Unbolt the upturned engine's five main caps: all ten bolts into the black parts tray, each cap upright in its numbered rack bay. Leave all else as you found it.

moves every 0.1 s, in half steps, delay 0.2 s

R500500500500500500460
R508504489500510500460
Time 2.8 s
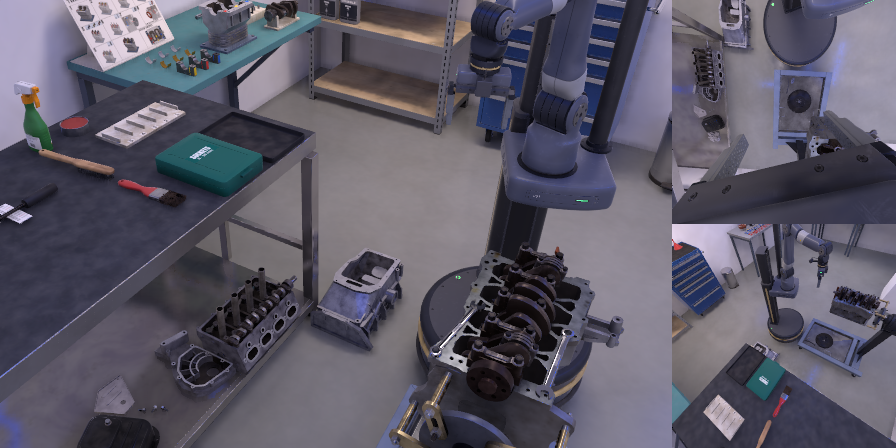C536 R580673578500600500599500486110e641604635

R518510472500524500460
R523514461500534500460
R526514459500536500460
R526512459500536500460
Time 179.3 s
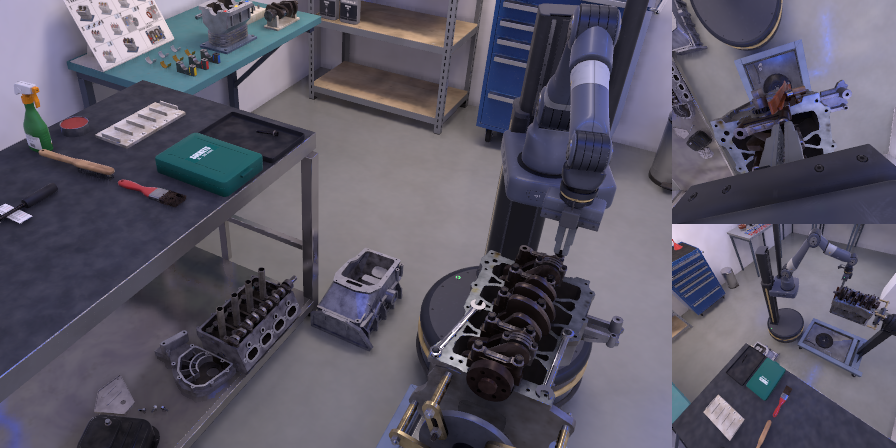C536 R619711513500600499599500484005e637622590

R501516506502390500500
R499516506502390500500
R499516506504390501500
R499516506502390500500
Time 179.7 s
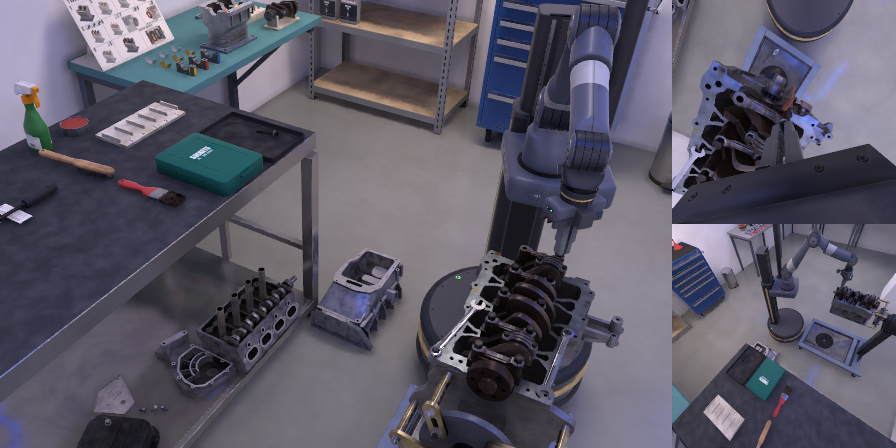C536 R619711513500600499586501552005e637622590

R499516506502390502500
R499516506502392502500
R499516504502392500500
R499516504502390500500
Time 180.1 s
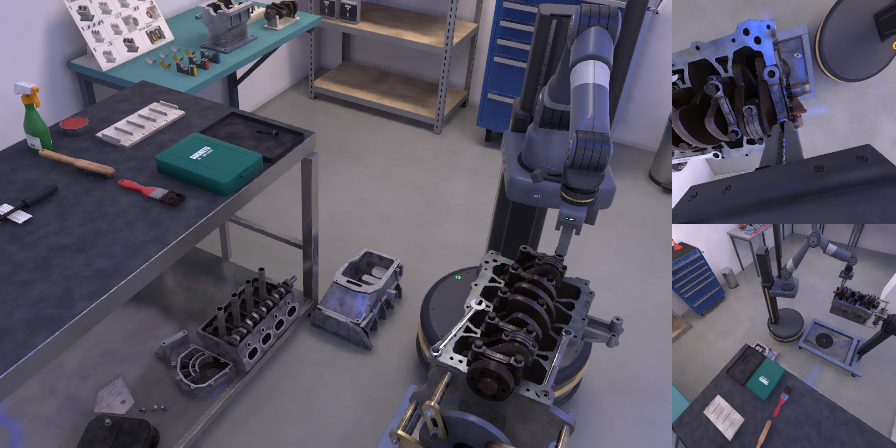C536 R619711513500600499522501597005e637622590

R499516504502390500500
R497516504502390500500
R498516502500390500500
R498516502500398500500
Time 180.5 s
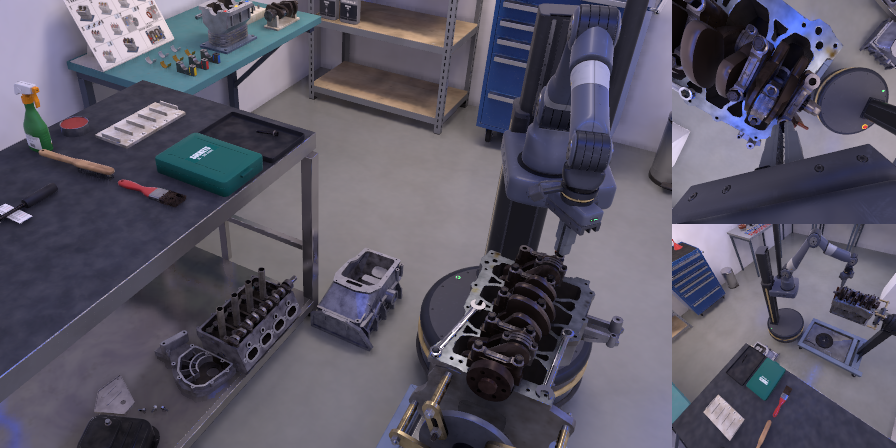C536 R619711513500600500445500584006e637622590

R498518502500434500500
hold
hold
hold
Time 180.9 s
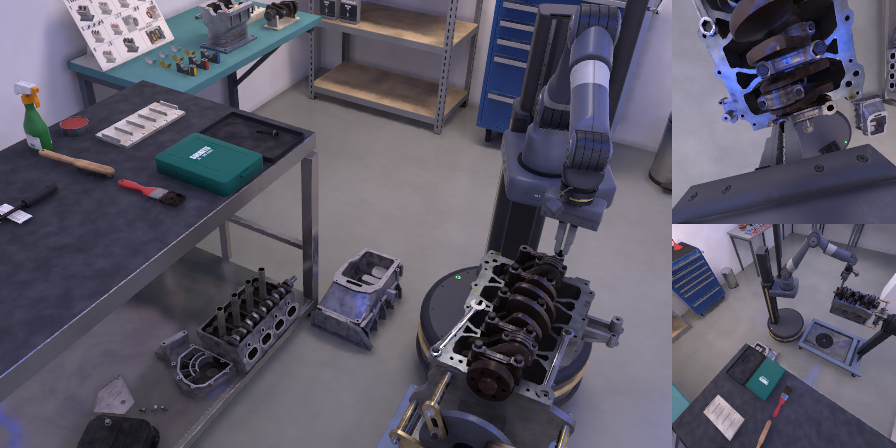C536 R619711513500600499413500548006e637622590

R498504502
R498494502502502500500
R498492502500514500500
R500494502500532500500
R500498502500564500500
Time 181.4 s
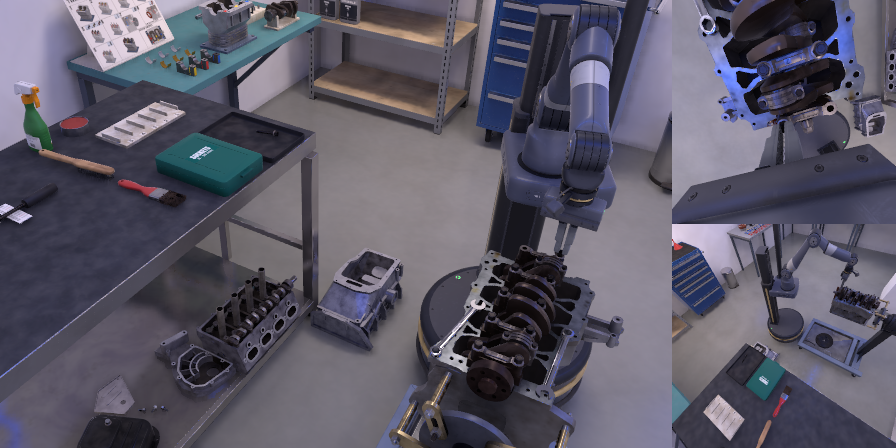C536 R618710513500600500415500552006e637622590

R500498502500592500500
R500498502500606500500
R500498502500606500500
R500500502500606500500
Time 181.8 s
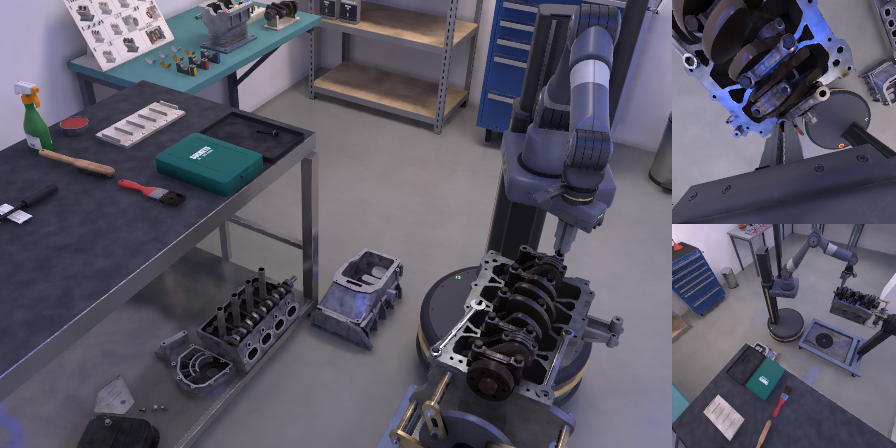C536 R618710513500600500452500587006e637622590

R500500502500608500500
R500500502500608500500
R500498502500608500500
R502498502500606500500
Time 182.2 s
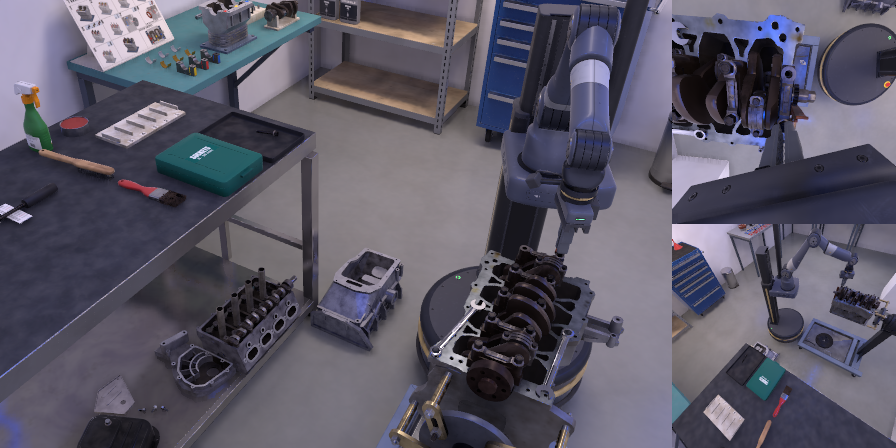C536 R619710513500600500529500596006e637622590

R502498502500608500500
R500500502500608500500
R500500502498608500500
R500498502498608500500
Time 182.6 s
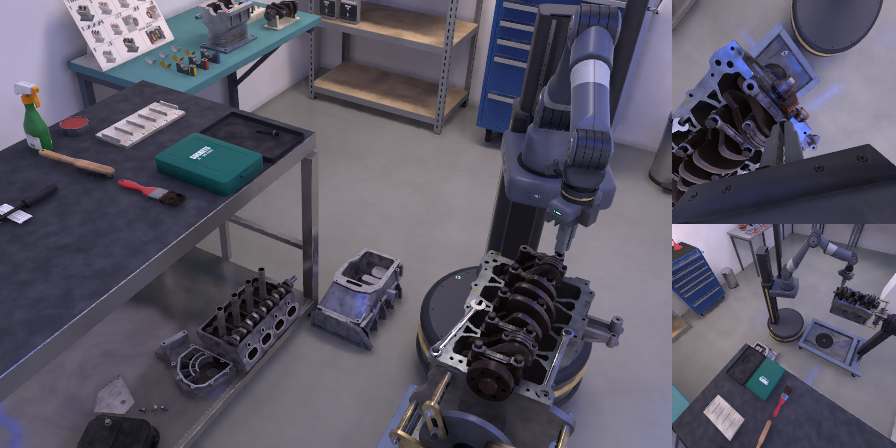C536 R619710513500600500589500546006e637622590

R500498502500606500500
R500498502500608500500
R500500502500608500500
R500498502500608500500
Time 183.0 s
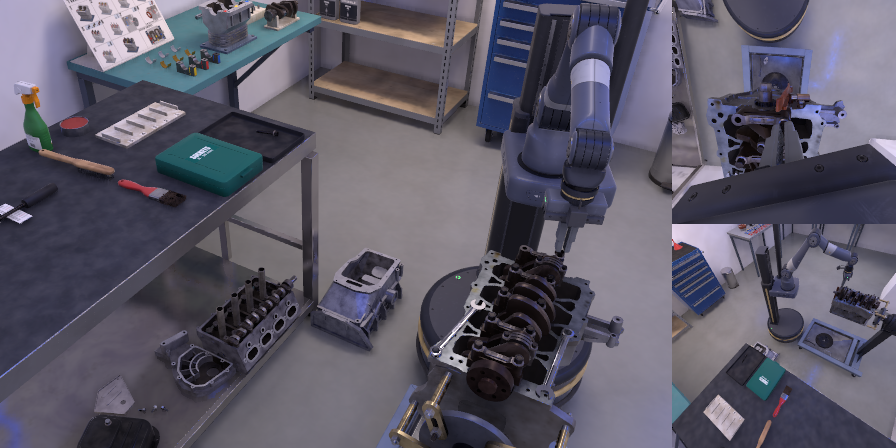C536 R619710513500600500595500468006e637622591

R500498502500606498500
R500498502498606500500
R499500504498606500500
R500500502500606500500
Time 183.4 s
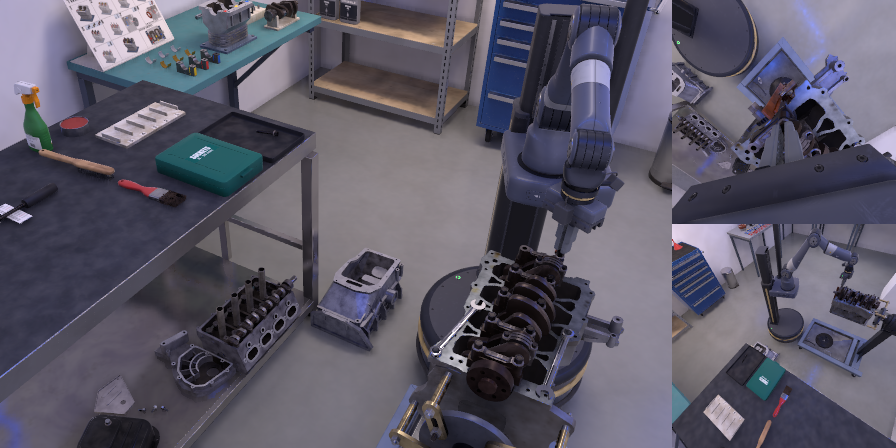C536 R619710513500600500533500406006e637622591

R500500502500610500500
R500498502500608500500
R500498502498606500500
R500498502498606500500
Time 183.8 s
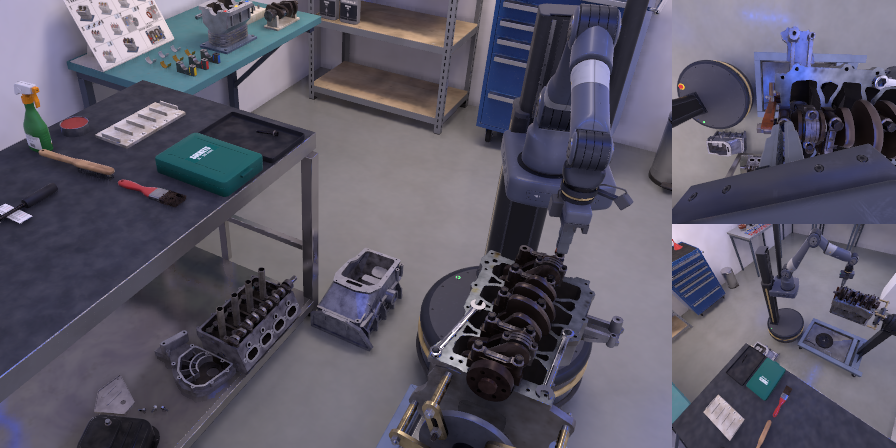C536 R619710513500600500464500407006e637622590

R500498502500608500500
R500498502500608500500
R500500502500602500500
R500502502500562500500
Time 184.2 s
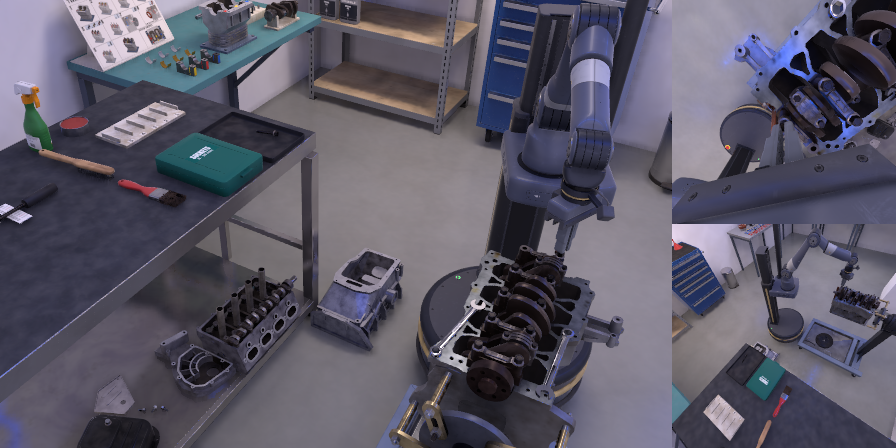C536 R619710513500600500408500460006e637622591

R500508502500522500500
R500514502
R499516504
R499516504500500500500
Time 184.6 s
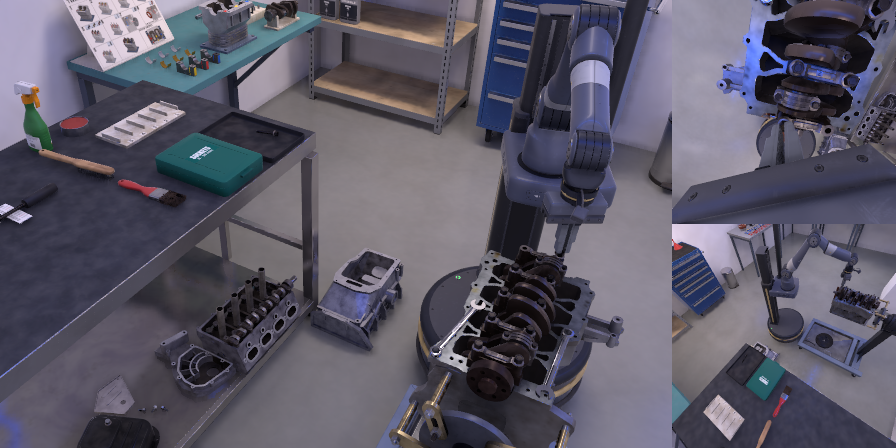C536 R619711513500600500400500498006e637622590

hold
hold
R499516504502484498500
R500516502502464500500
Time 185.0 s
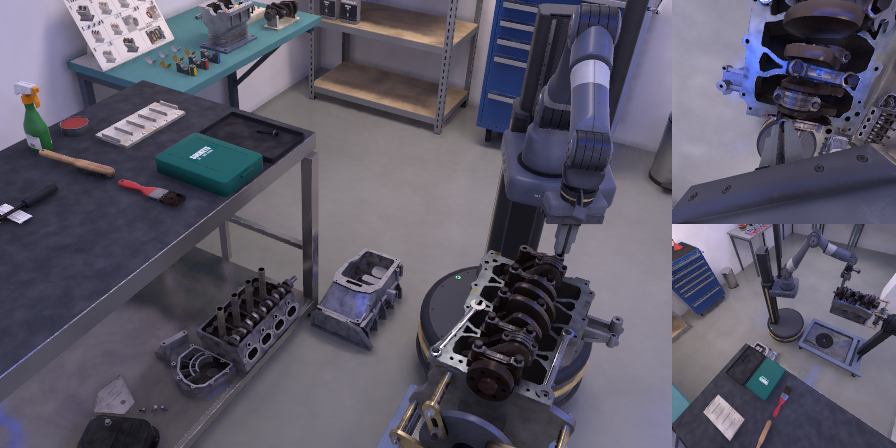C536 R619711513499600499400499498006e637622590

R500516502502434500500
R500516502502406500500
R500516502502394500500
R500516502502390500500
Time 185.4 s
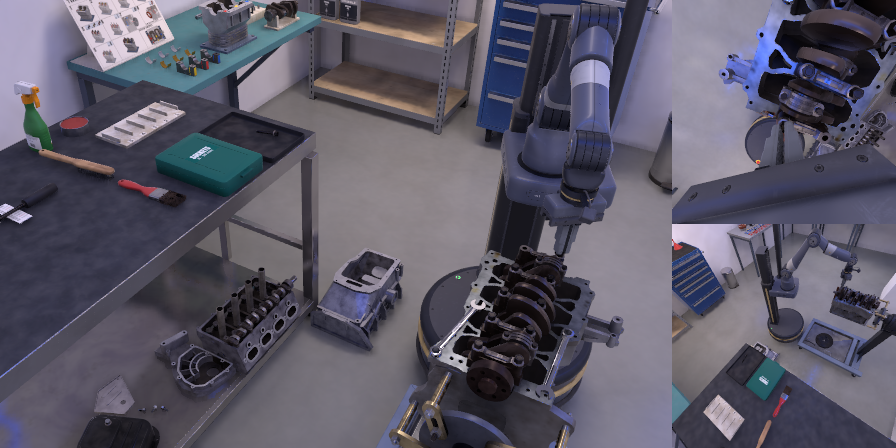C536 R619711513500600499407499464006e637622590

R500516502502390500500
R500516502502390500500
R501516504500390500500
R501516504500390500500
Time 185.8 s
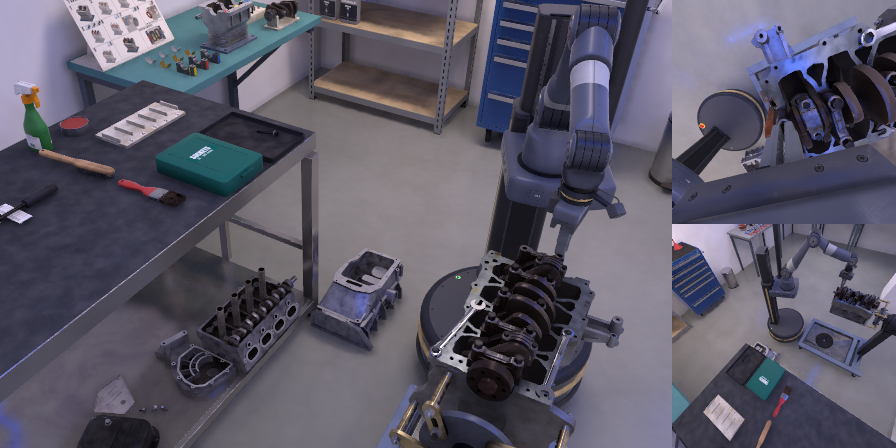C536 R618711513500600499471499404006e637622590

R501516504502392500500
R501516504502390500500
R501516504502390500500
R501516504502390500500
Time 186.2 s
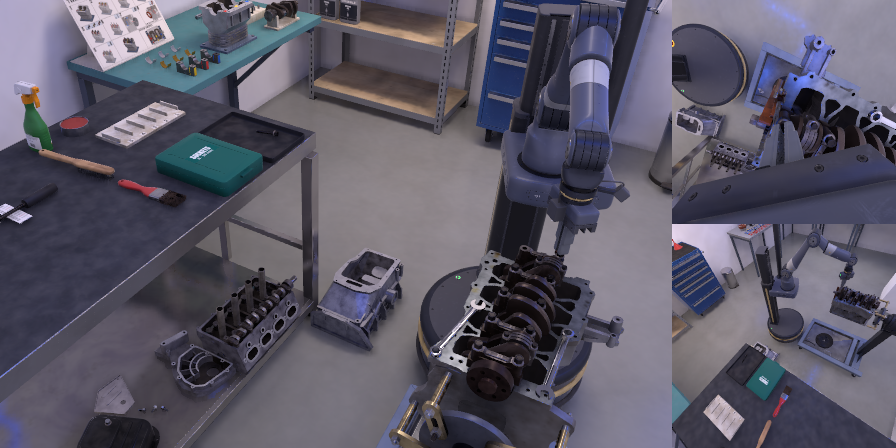C536 R618711513500600499549499413005e637622590

R501516504502392500500
R501516504502390500500
R501516504502390500500
R501518504502390500500
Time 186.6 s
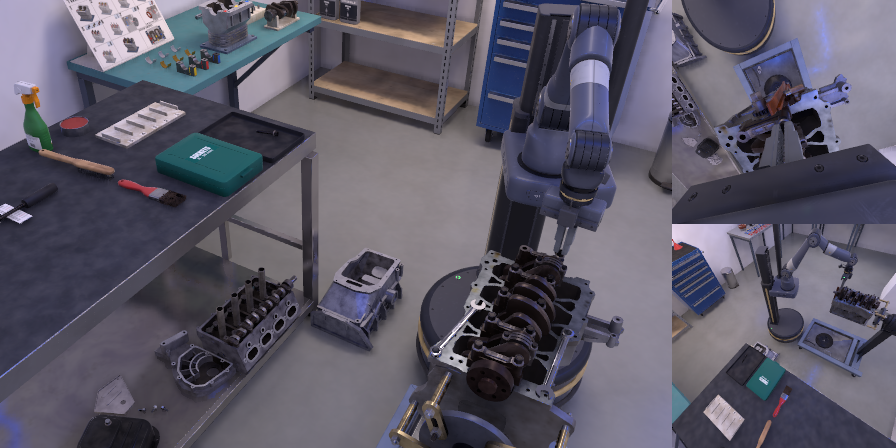C536 R618711513500600499593500464005e637622590

R499516506502392500500
R499516506504390501500
R499518506504388501500
R499518506502390500500
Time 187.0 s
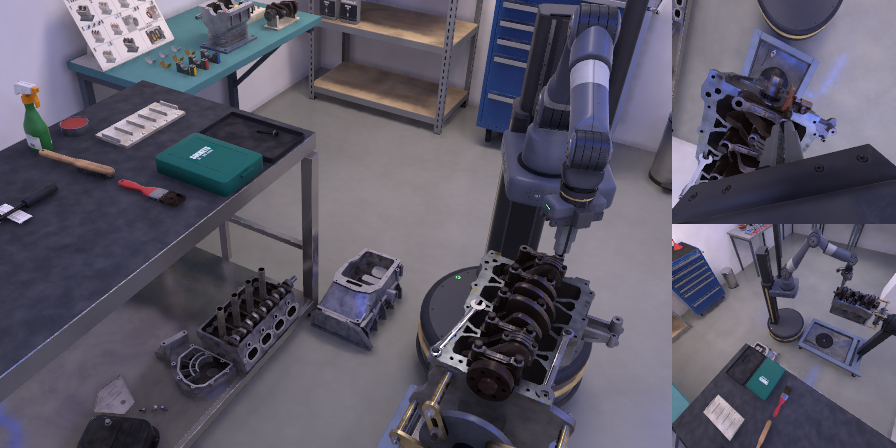C536 R619711513500600499590501543005e637622590

R499516506502390500500
R499516506502392502500
R499516506502390502500
R499516504502392500500
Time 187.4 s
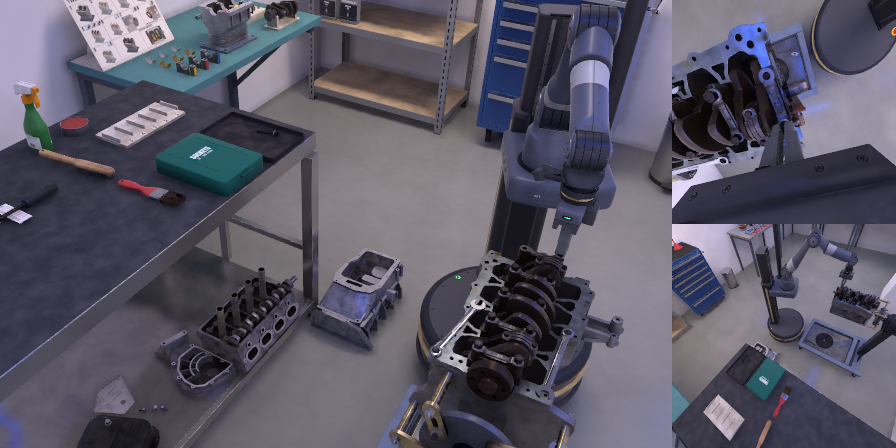C536 R619711513500600499532501595005e637622590

R499516504502390500500
R499516504502388500500
R497516504502390500500
R497516504500398500500
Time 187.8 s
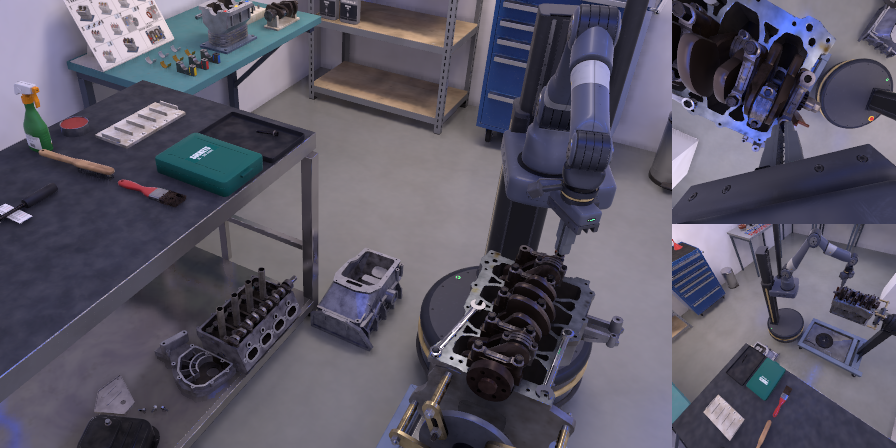C536 R619711513500600499454500589005e637622590

R497516504500436500500
hold
hold
hold
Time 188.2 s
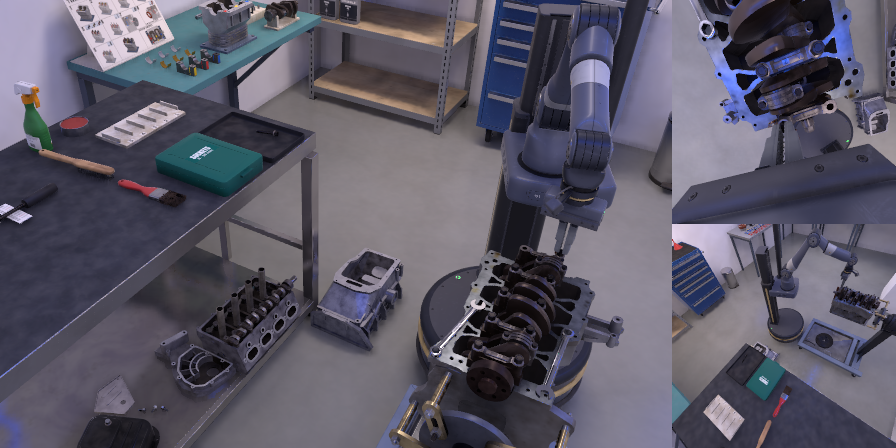C536 R619711513500600499413500549005e637622590

R497504504
R499494504
R499490504500514500500
R500492502500534500500
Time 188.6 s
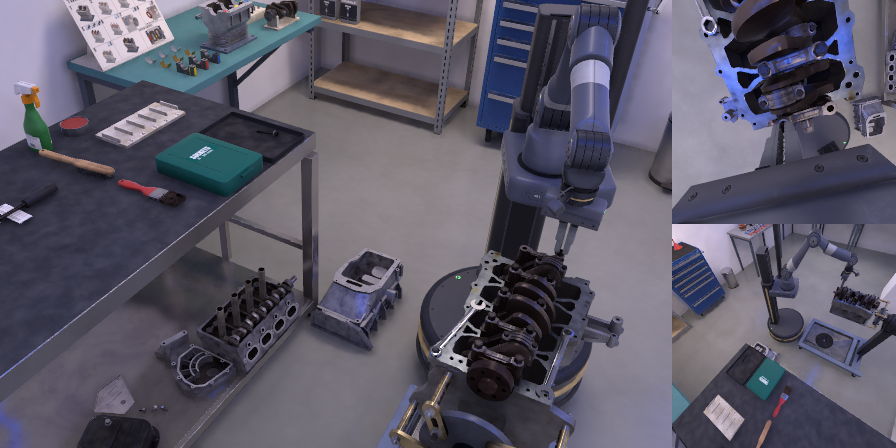C536 R619710513500600500413500550006e637622591

R500498502500564500500
R500500502500592500500
R500498502500606500500
R500498502500606500500
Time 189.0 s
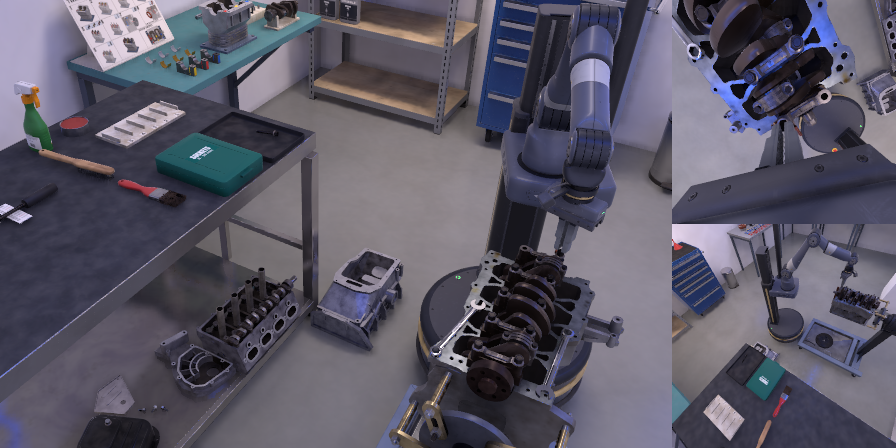C536 R619710513500600500443500582006e637622591

R500500502500608500500
R500500502500606500500
R500500502498606500500
R498498502498606500500
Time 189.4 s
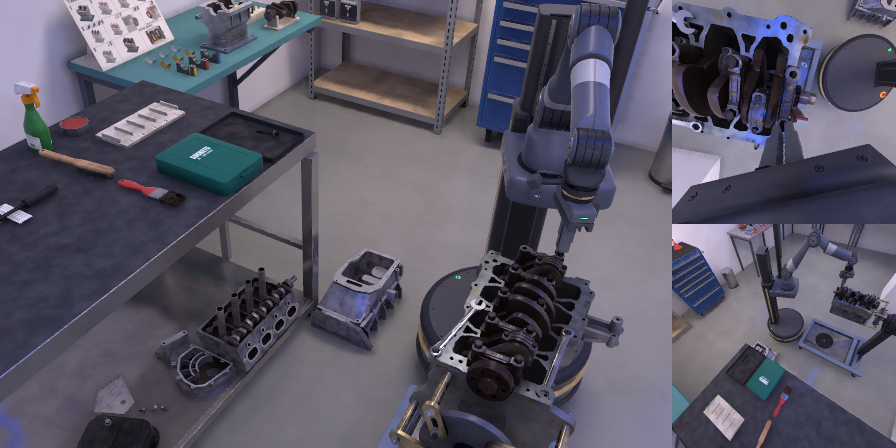C536 R619710513500600500519500598006e637622591

R500498502500610498500
R500500502500610498500
R500500502500608500500
R500498502500606500500
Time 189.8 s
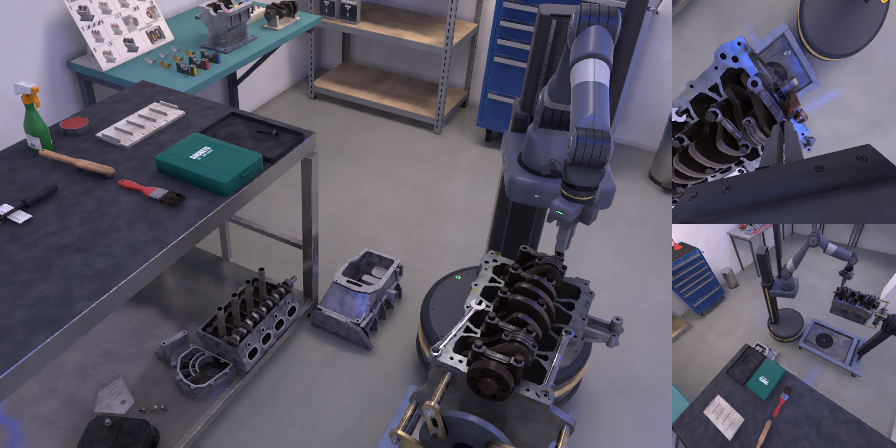C536 R619710513500600500589500546006e637622591

R500498502500608500500
R500500502500608500500
R500500502500608500500
R502498502500606500500
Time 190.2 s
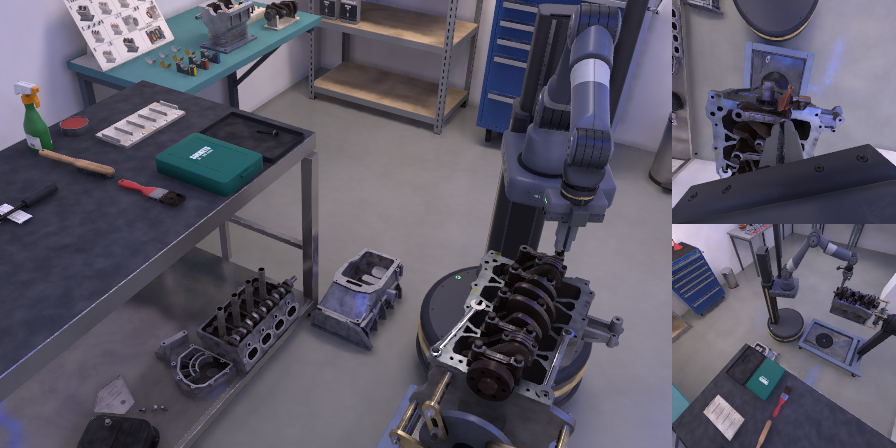C536 R619710513500600500597500477006e637622591

R500498502498606500500
R500498502498608500500
R500500502500606500500
R500498502500608500500
